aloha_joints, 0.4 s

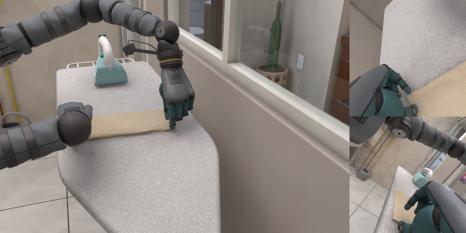R joints 73 8 -76 68 138 -79 -81, 330 134 905, -37 38 -85, -59 61 53, 13, tips 15 27 124, 15 67 126, 6 44 74, -10 40 66, -21 39 59. L joints -57 128 43 72 133 -58 -43, 508 311 907, -14 14 -98, -69 70 20, 13, tips 15 -27 125, 15 -67 125, 7 -44 74, -10 -40 66, -22 -39 59. Torso joints 640. Camera 902 -404 1304, -42 80 -43, 89 46 -1
[-1.001, 2.240, 0.757, 1.254, 2.313, -1.016, -0.746, 0.14, 0.015, -0.027, 0.125, 0.015, -0.067, 0.125, 0.007, -0.044, 0.074, -0.010, -0.040, 0.066, -0.022, -0.039, 0.059, 1.275, 0.131, -1.332, 1.191, 2.404, -1.372, -1.419, 0.13, 0.015, 0.027, 0.124, 0.015, 0.067, 0.126, 0.006, 0.044, 0.074, -0.010, 0.040, 0.066, -0.021, 0.039, 0.059, 0.640]

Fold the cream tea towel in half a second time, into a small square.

[-1.015, 2.217, 0.775, 1.269, 2.325, -0.976, -0.763, 0.13, 0.015, -0.027, 0.125, 0.015, -0.066, 0.125, 0.007, -0.044, 0.074, -0.010, -0.040, 0.066, -0.021, -0.040, 0.059, 1.368, 0.140, -1.400, 1.245, 2.357, -1.337, -1.360, 0.13, 0.015, 0.027, 0.124, 0.015, 0.066, 0.126, 0.006, 0.043, 0.075, -0.010, 0.041, 0.066, -0.021, 0.039, 0.059, 0.640]
